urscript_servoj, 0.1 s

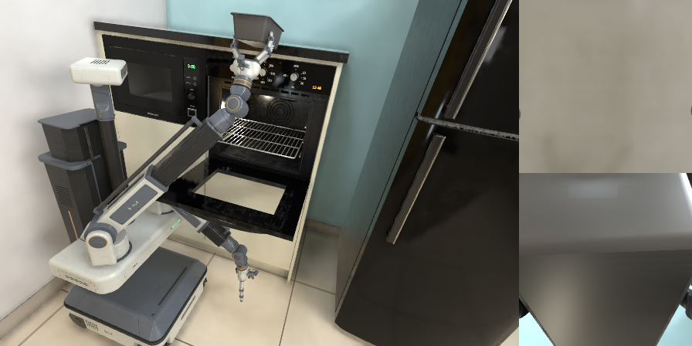R joints -29 136 252 137 -38 4, 462 179 1422, 0 48 88, 100 -1 0, 98, tips 0 -59 146, 12 56 147, -12 55 147. L joints 0 57 101 0 -43 90, 542 170 205, 23 0 -97, 0 -100 0, 126, tips 0 75 145, 12 -74 147, -12 -74 147. Torso joints 220. Camera 768 -725 1422, -22 85 -47, 95 30 11
servoj([-0.5102, 2.3651, 0.252, 2.3826, -0.6595, 0.0686]) # right
rq_move(57) # right
set_thumb([0.000, -0.059, 0.146]) # right
set_index([0.012, 0.056, 0.147]) # right
set_middle([-0.012, 0.055, 0.147]) # right
servoj([-0.0020, 0.9897, 0.101, -0.0038, -0.7551, 1.5750]) # left
rq_move(0) # left
set_thumb([0.000, 0.075, 0.145]) # left
set_index([0.012, -0.074, 0.147]) # left
set_middle([-0.012, -0.074, 0.147]) # left
set_torso([0.220])

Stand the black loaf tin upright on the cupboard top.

servoj([-0.5356, 2.3815, 0.264, 2.3926, -0.6299, 0.0468]) # right
rq_move(87) # right
set_thumb([0.000, -0.025, 0.144]) # right
set_index([0.012, 0.030, 0.146]) # right
set_middle([-0.012, 0.027, 0.146]) # right
